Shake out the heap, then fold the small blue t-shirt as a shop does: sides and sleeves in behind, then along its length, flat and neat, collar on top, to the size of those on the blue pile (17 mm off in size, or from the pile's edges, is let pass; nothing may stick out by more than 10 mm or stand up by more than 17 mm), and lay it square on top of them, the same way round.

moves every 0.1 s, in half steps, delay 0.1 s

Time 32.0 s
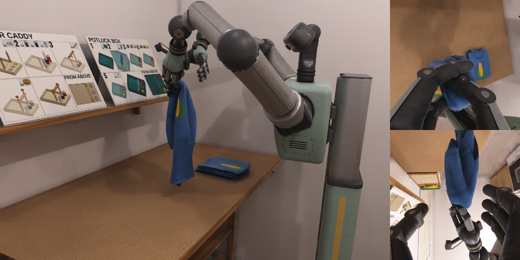C513 R495526611474564428594500466079t500451645i523548647m500548647r477548647e585498697 L481533574490582557565463566000t500492640i523514638m500482652r477514639e526501471

hold
R506498500
hold
hold
hold
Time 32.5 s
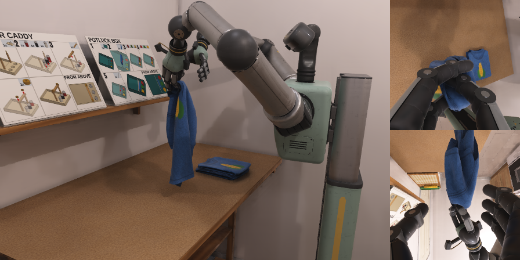C513 R495526611474564428594499466079t500451645i523548647m500548647r477548647e585499697 L481533574490582557565463566000t500493640i523514638m500482652r477514639e526501471

hold
hold
hold
hold
hold
hold
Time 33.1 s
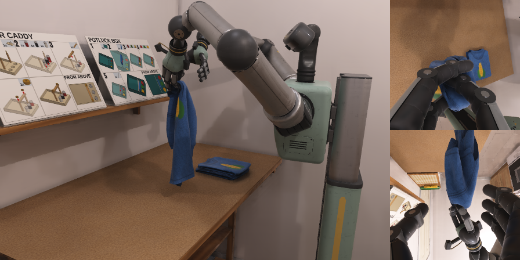C513 R495526611474564428594499466079t500451645i523548647m500548647r477548647e585499697 L481533574490582557565463566000t500492640i523514638m500482652r477514639e526501471

hold
hold
hold
hold
hold
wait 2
